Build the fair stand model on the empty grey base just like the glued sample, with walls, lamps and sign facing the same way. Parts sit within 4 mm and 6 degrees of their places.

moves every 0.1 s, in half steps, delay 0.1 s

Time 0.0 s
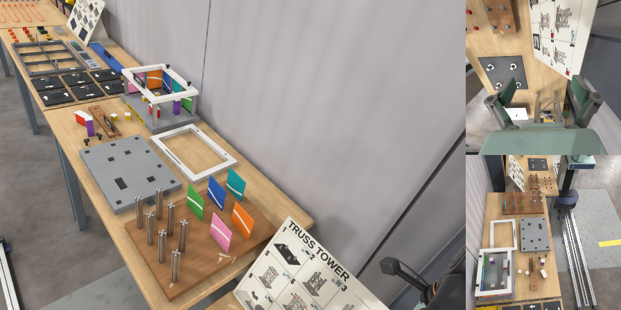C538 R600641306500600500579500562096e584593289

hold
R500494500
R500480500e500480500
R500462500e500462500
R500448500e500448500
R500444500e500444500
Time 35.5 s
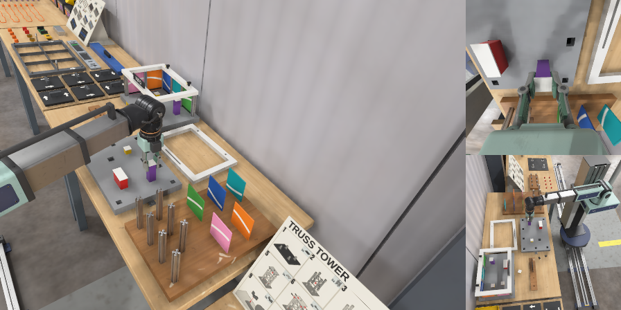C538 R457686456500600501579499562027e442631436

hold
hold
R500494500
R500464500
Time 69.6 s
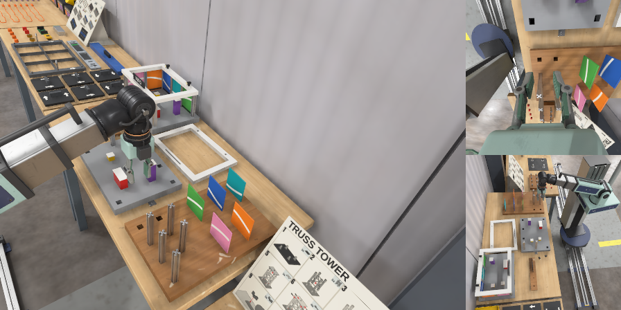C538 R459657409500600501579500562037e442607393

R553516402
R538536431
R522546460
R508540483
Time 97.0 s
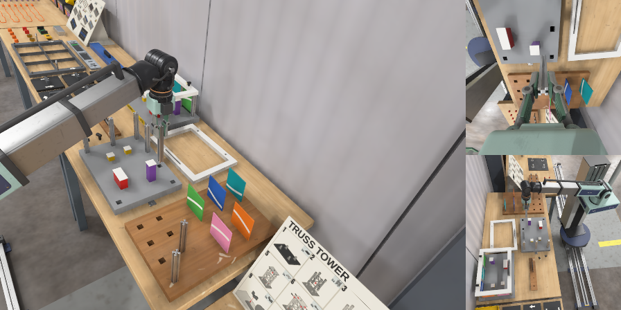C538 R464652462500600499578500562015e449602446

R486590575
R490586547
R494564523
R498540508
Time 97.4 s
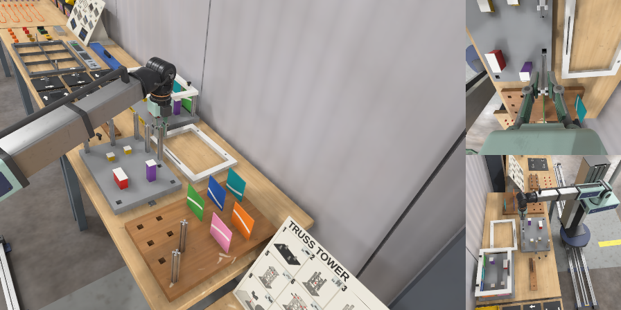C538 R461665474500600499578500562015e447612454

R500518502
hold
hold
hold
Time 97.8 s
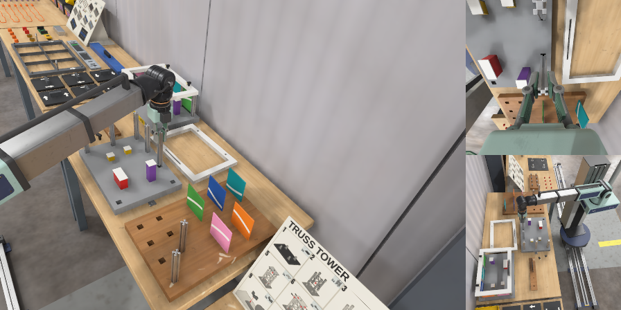C538 R461670475500600500578500562015e447617455

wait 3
R500504500
R500510500
R500516500
R500518500
R500526500
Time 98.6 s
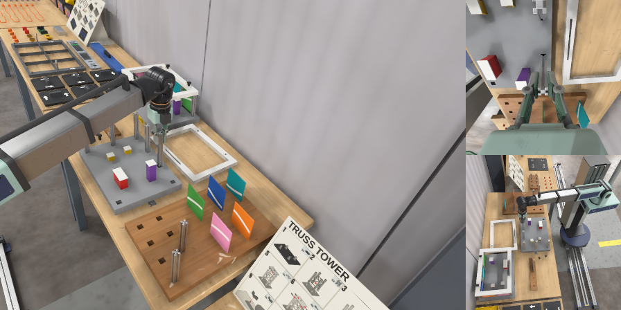C538 R461671475500600500578500562015e447618455

R500532500
R500534500
R500528500
hold
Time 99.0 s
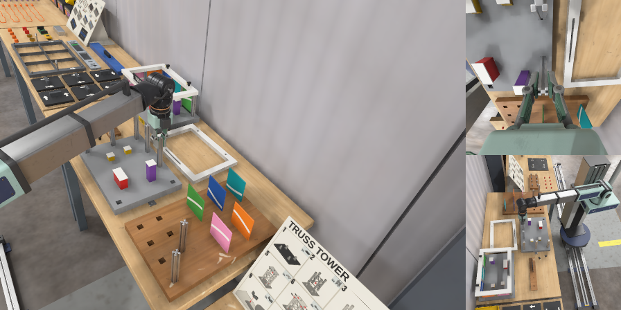C538 R461677475500600500578500562015e447624455

hold
R500502500
hold
hold
R500502500500500500521
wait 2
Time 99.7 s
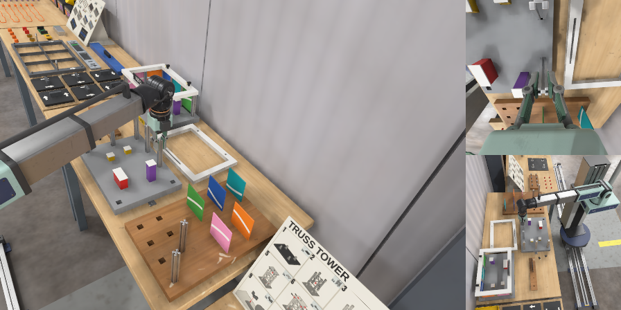C538 R461678475500600500578500562015e447624455

hold
hold
hold
R500480500
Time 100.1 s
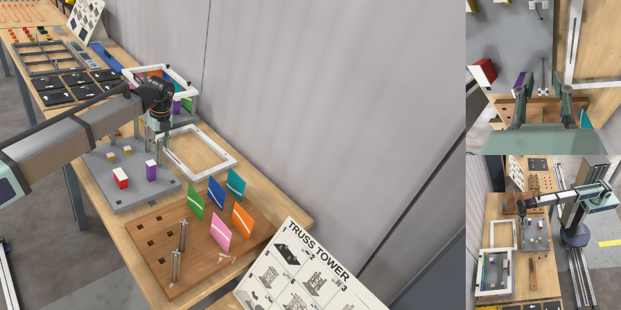C538 R461679475500600500578500562036e447624455

R500446500
R501418494
R506406483
R515420458
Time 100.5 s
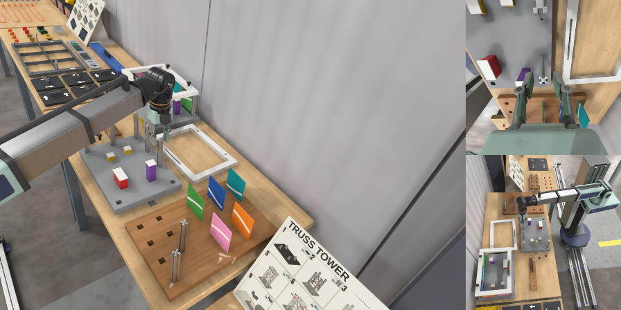C538 R461669475500600500578500562037e447618455

R527446426
R536470398
R542486383
R545492377
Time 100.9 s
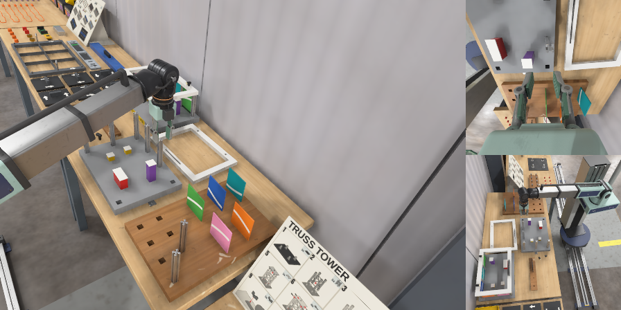C538 R466660462500600500579500562036e450608445

R546494373
R546494373
R544494373
R544494375
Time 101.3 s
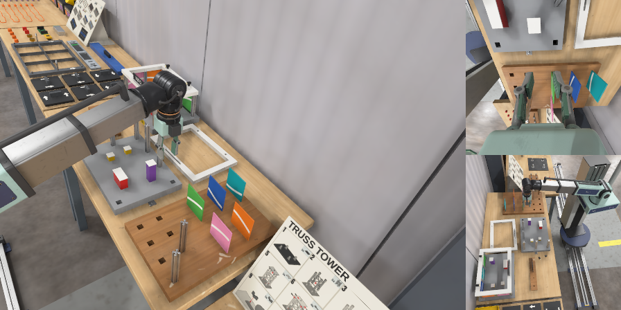C538 R475658437500600500578500562036e458607420

R545494375
R545494375
R545494375
R544494373
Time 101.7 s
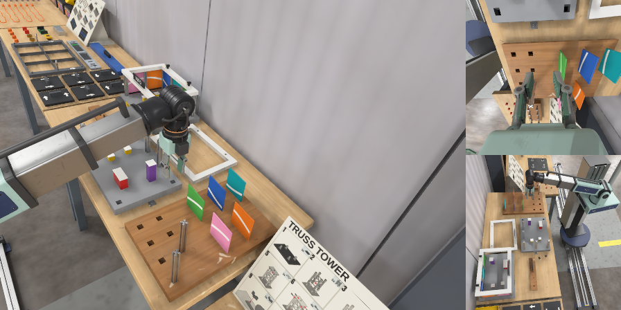C538 R482658418500600500578500562037e462607405

R544494373
R543498377
R541502385
R534516405
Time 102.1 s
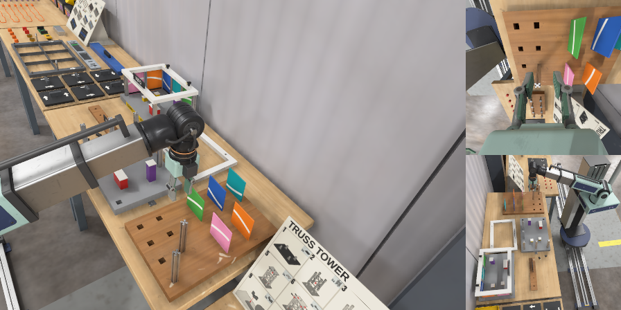C538 R489657397500600500578500562036e468606386

R525536434
R514544462
R506540485
R501524494
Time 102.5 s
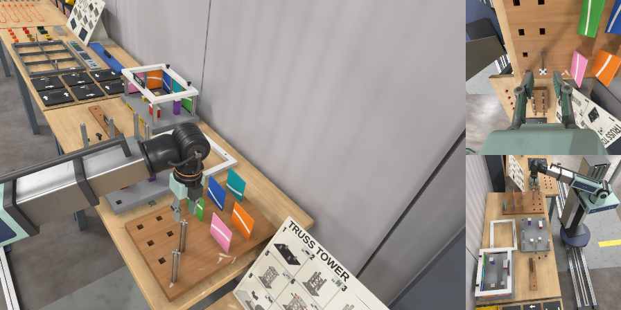C538 R493662386500600500578500562037e472610375

hold
hold
hold
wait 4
R502520500
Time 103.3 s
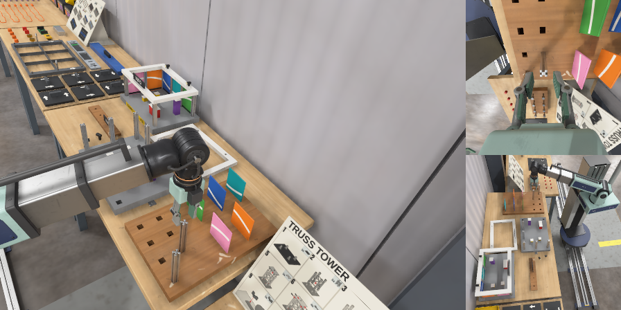C538 R494665385500600500578500562037e472613374

R502542500
R502562500
R500566500
R498554500
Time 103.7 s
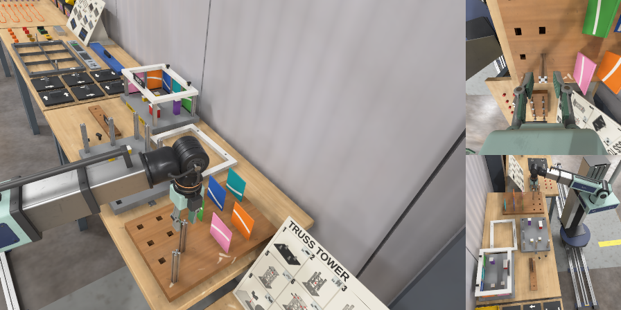C538 R494672385500600500578500562036e472618374

R500534500
hold
R500504500
hold
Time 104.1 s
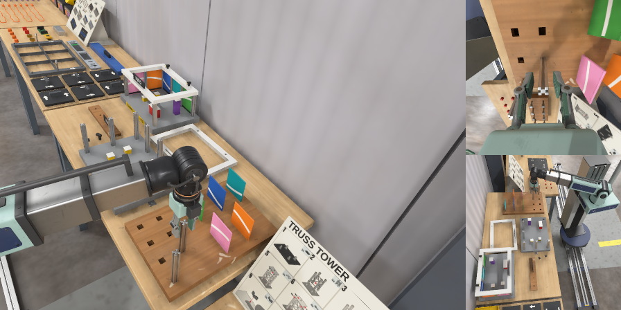C538 R494678385500600500578500562037e472624374

R500500500500500500472
hold
hold
hold
hold
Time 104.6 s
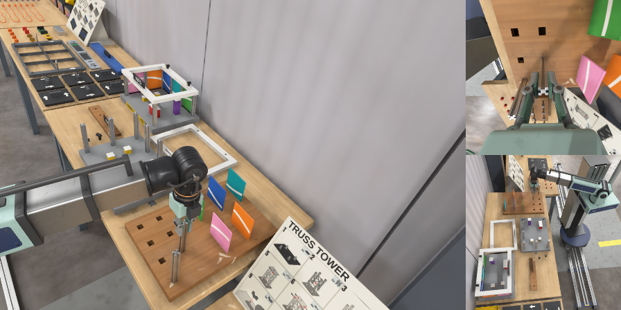C538 R494678385500600500578500562015e472624374

hold
R500496500
R500490500
R500478500
R500466500
R500460500
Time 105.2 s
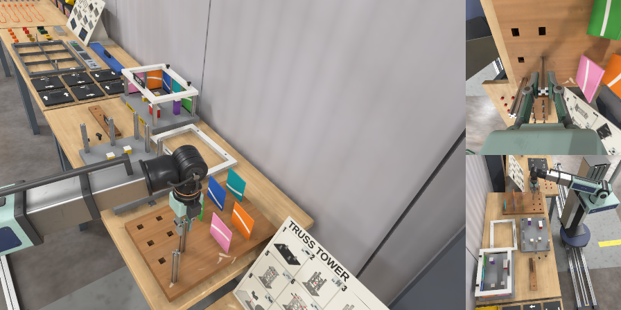C538 R494676385500600500578500562015e472623374

R500460500
R500470500
hold
hold
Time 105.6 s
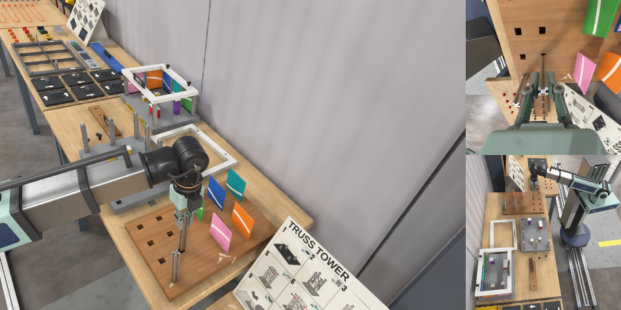C538 R494669385500600500578500562015e472617374

hold
R491496537
R482492574
R472488611
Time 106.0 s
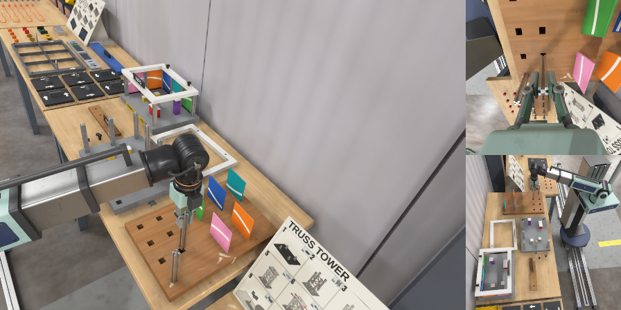C538 R494669386500600500578500562015e472617375

R471488625
R469488632
R469488634
R467486634
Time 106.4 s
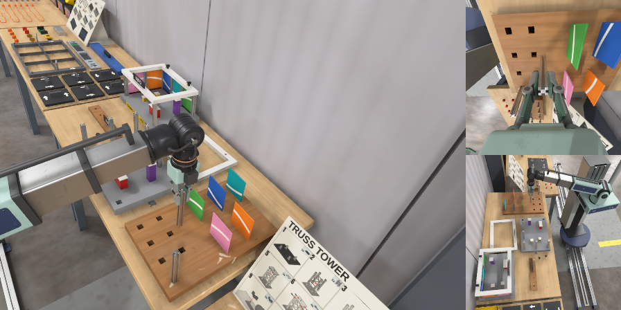C538 R489667406500600499578500562015e468615393

R467486634
R467486634
R467488634
R468490630
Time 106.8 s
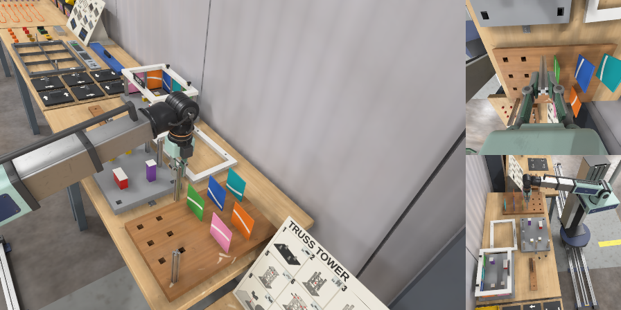C538 R483665430500600499578500562015e464612414

R470496622
R478514598
R483534568
R491538535
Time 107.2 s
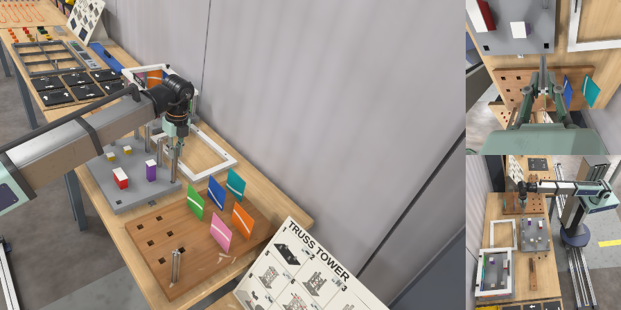C538 R477665453500600499579500562015e461613436

R496530516
R499516504
hold
hold
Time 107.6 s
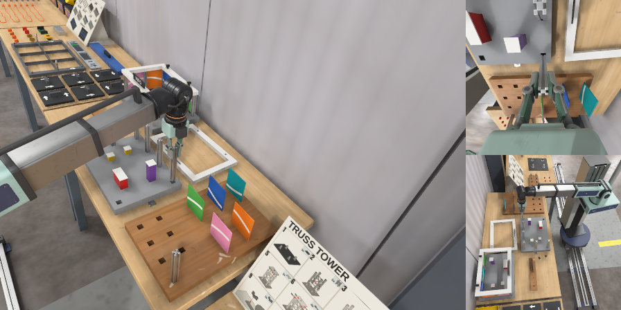C538 R476670456500600500578500562015e460617437

hold
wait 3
R500504500
R502510500
R502514500
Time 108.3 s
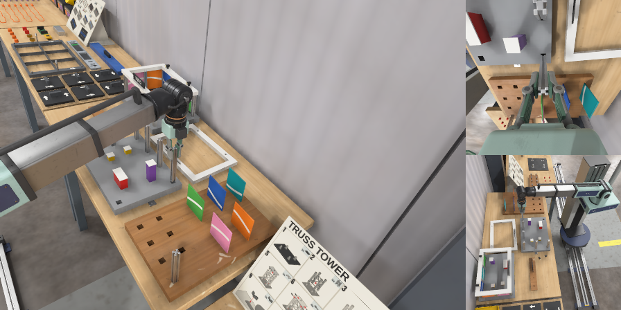C538 R476671456500600500578500562015e460617437

R500518498
R500524498
R500532500
R500532500
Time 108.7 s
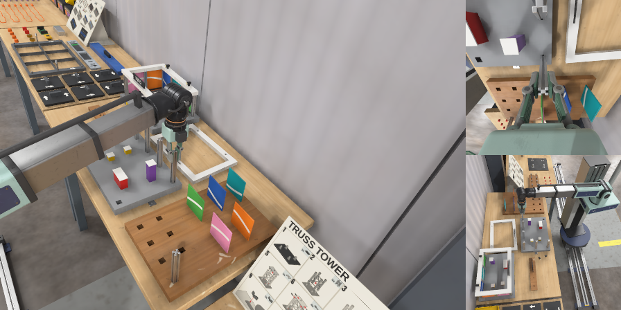C538 R477674456500600500578500562015e460620437

R500528500500500498500
hold
R500506500
hold
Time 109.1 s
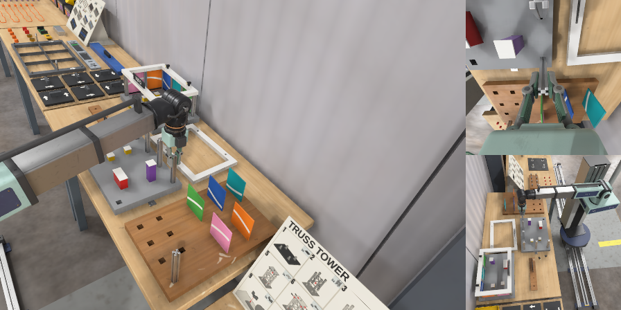C538 R477678456500600500578500562015e460624437

hold
R500502500500500500521
hold
hold
R500500500
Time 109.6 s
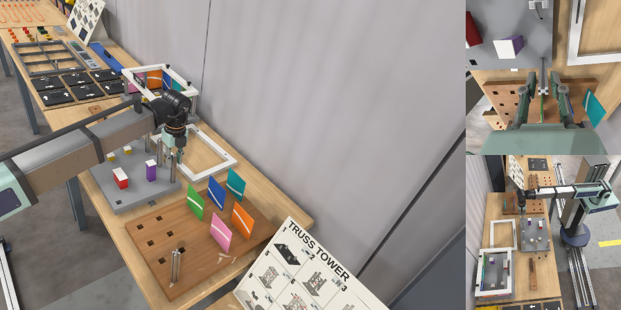C538 R477678456500600500578500562036e460624437

hold
hold
R500480500
R500446500
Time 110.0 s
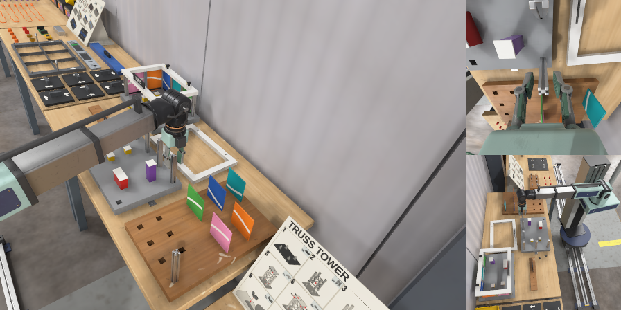C538 R477678456500600500578500562037e460624437

R501418494
R502406482
R507420454
R511446422
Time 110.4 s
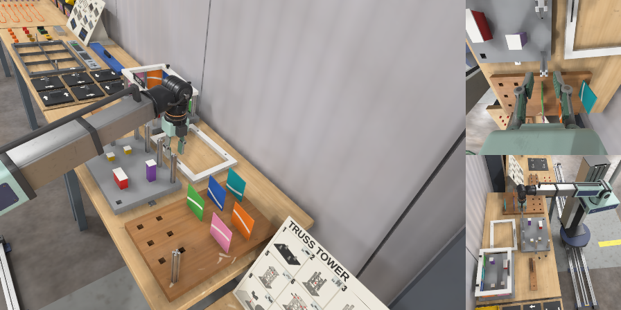C538 R477665454501600500578499562037e460614436

R516472393
R518488379
R520492371
R520494369
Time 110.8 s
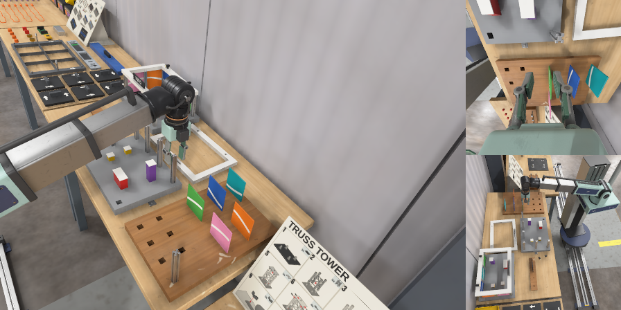C538 R480659436501600500579499562037e462608422

R521494367
R520494369
R520494369
R520494369
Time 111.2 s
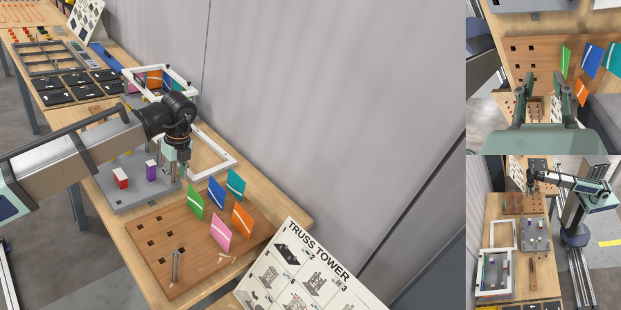C538 R483658413500600501578499562037e463608401

R521494367
R521494367
R520494369
R522494369
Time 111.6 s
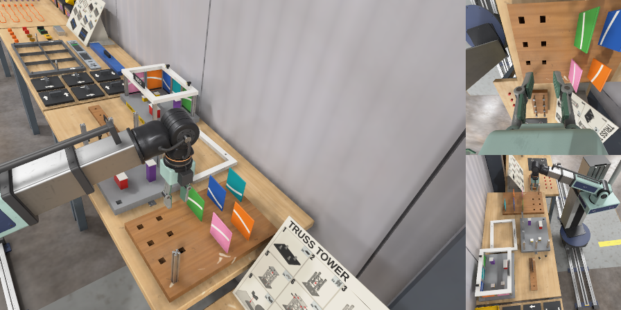C538 R487657390500600501578499562037e466607380

R521496373
R520502379
R514518401
R509536430
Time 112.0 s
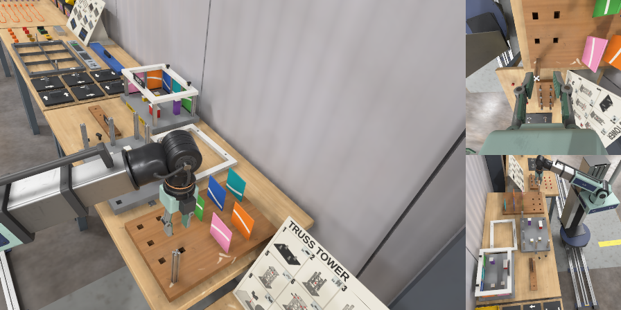C538 R491657368500600501578499562037e468607361

R505544462
R504538484
R501524496
hold
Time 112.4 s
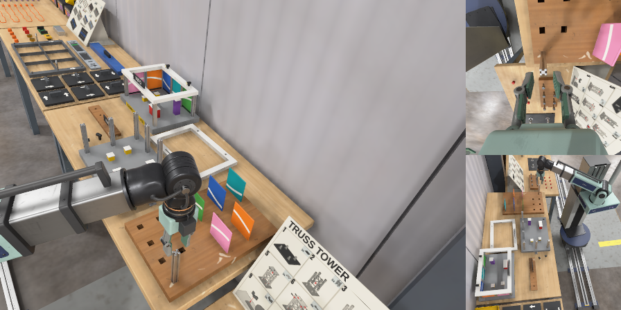C538 R492664361500600500578500562037e468612354

R500504500
hold
hold
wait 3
R500520500500498502500
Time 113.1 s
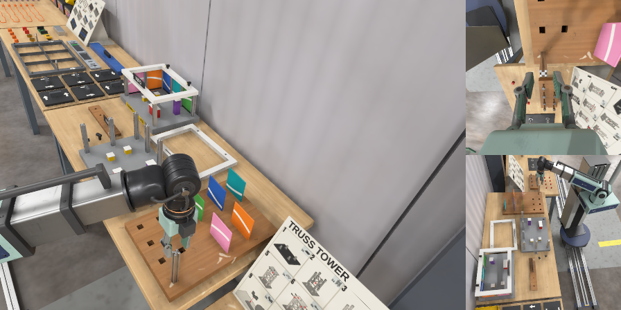C538 R492665361501600500578500562037e468613354

R500540500500496502500
R500562500
R500566500
R500554500
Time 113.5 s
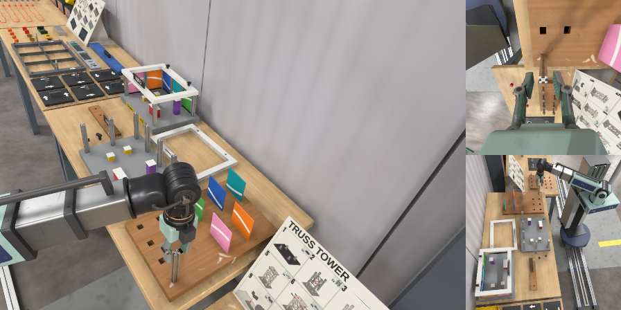C538 R492672361500600500577500563037e469618354

R500534500
hold
hold
hold
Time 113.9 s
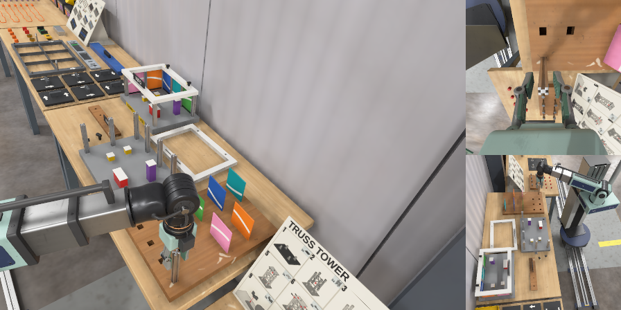C538 R492678361500600500577500563037e469624354

R500500500500500500471
hold
hold
hold
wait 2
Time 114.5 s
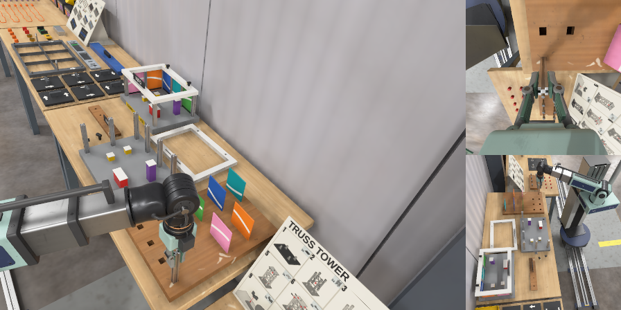C538 R492678361500600500577500563015e469624354

R500496500
R500488500
R500476500
R500466500
R500460500
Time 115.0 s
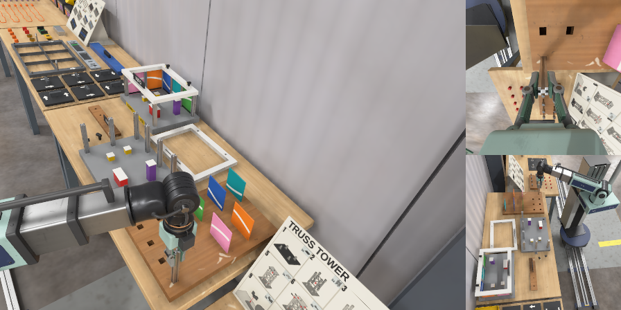C538 R492676361500600500577500563015e469623354

R500462500
R500470500
hold
hold
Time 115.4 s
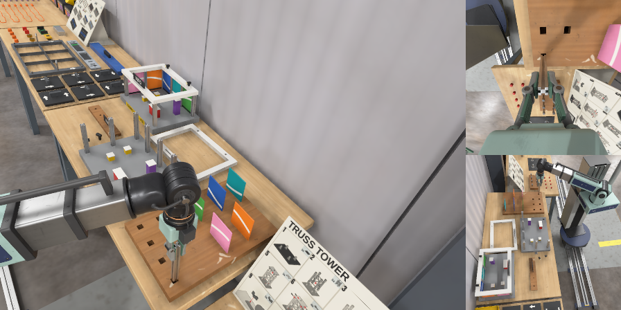C538 R492670361500600500577500563015e469618354

hold
hold
R477496527
R451494558
R427490585
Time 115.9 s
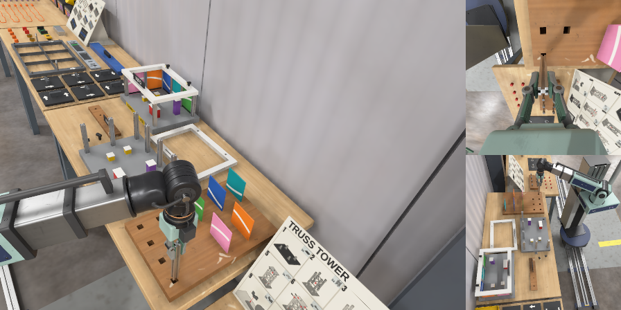C538 R491669362500600500577500563015e468617354

R416490597
R413488602
R410490603502502500500
R410490603
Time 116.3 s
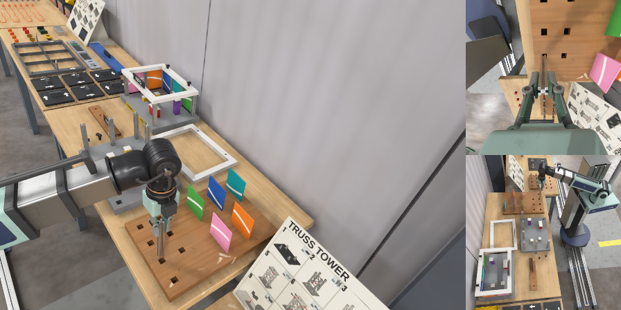C538 R478667378500600499577500563015e456616367

R410490603
R410488603
R412488606
R412488604
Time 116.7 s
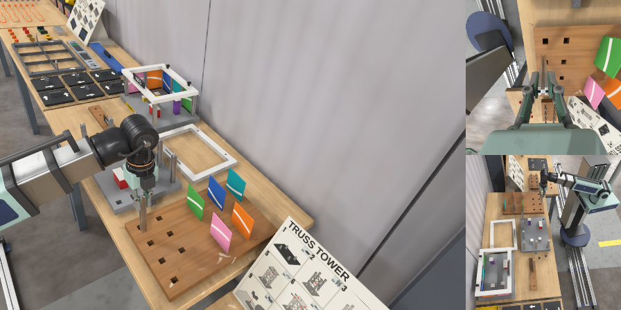C538 R462665396500600500578500563015e442614382

R412490604500502502500
R413492602
R419498595
R436516575502500500500
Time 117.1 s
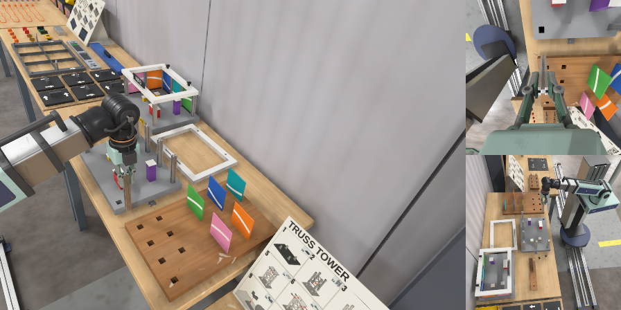C538 R445663416500600499578501562015e427613400

R456534551
R477538527
R491530512
R497516503
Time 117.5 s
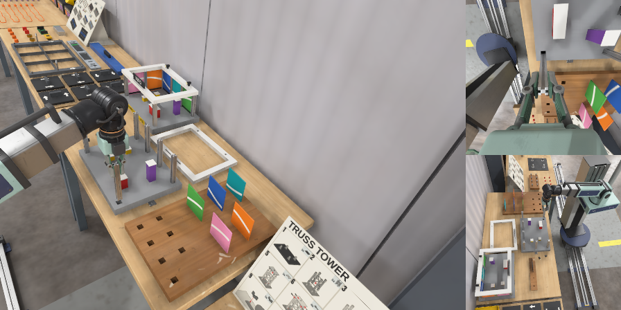C538 R437668424500600500578500562015e423616405

hold
hold
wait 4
R502506499
R502512499
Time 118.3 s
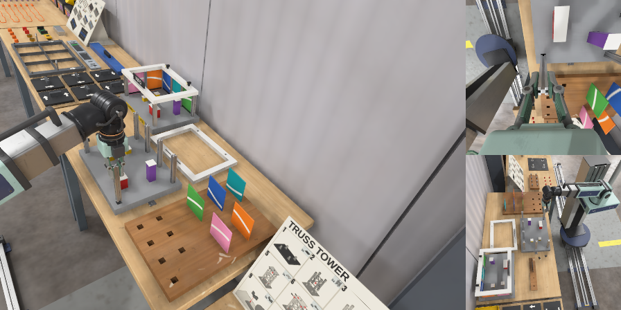C538 R437670425500600500578500562015e422618406

R500518498
R500520500
R500526500
R500532500
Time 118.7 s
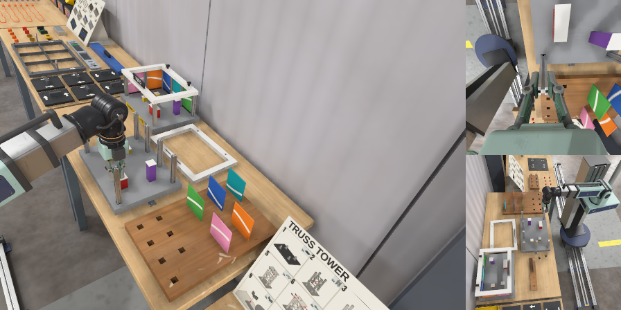C538 R437672425500600500578500562015e422620405

R500532500
R500526500
R500516500
hold
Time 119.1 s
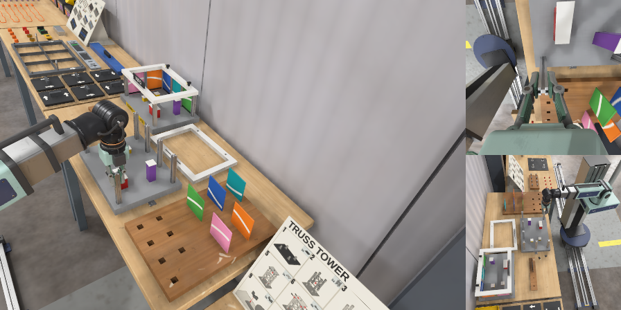C538 R437678425500600500578500562015e422624405

hold
R500504500500500500521
hold
hold
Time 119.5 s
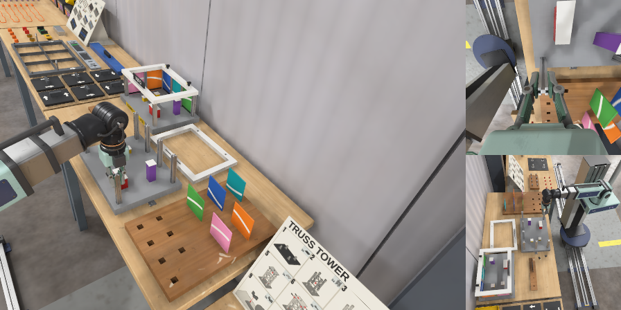C538 R437678425500600500578500562016e422625405

hold
R500492500
R500464500
R502432500
